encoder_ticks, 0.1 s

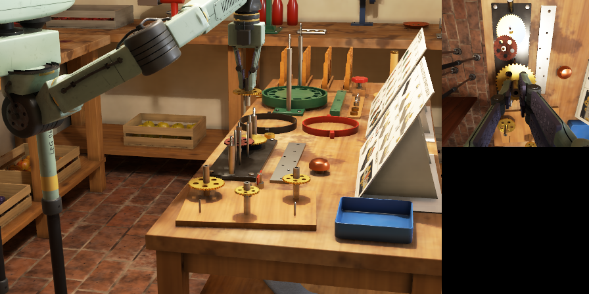R joints -4 116 -77 82 -65 106 -19, 565 398 218, 0 0 -100, 94 35 0, 12. Torso joints 589. Base. Camera 1512 -1152 603, -53 80 -29, 84 55 -1
2008,3367,1177,2976,1306,3249,1837,12,589,0,0,2048

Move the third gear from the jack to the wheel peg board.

2074,3374,1205,2979,1313,3275,1789,0,589,0,0,2048
